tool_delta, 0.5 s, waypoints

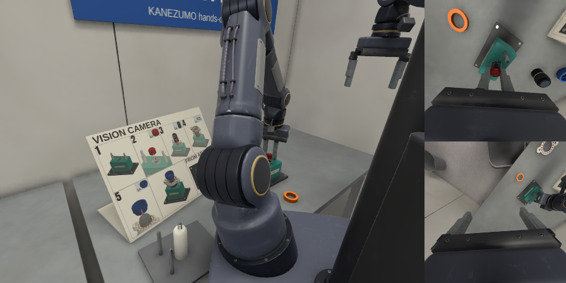R 462 89 646, 0 100 0, -99 0 14, 110. L 228 372 739, 6 99 12, -91 0 43, 22. Base. Camera 486, 1 40 91, 100 -3 0

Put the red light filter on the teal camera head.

R500500500500500500500 L500501504500500500478 B500500500
